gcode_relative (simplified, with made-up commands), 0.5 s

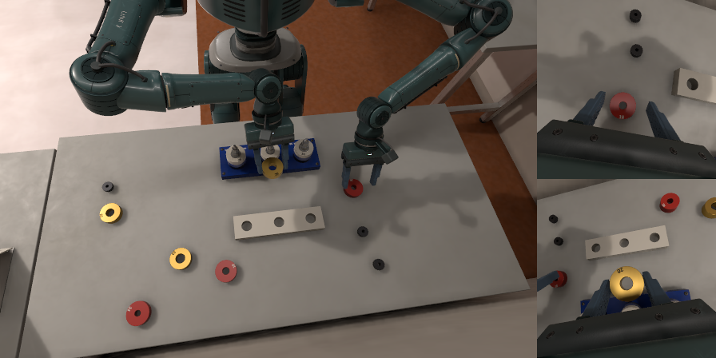R 420 -7 136, 49 6 -87, 8 -100 -2, 55. L 463 238 64, 50 -1 -87, 0 -100 1, 72. Base. Camera 729 -79 787, -39 8 -92, 13 99 3

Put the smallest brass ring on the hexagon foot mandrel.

T1 G91 G1 X-74.8 Y4.5 Z-3.8 A-0.3 B0.2 C-3.9 S44.3
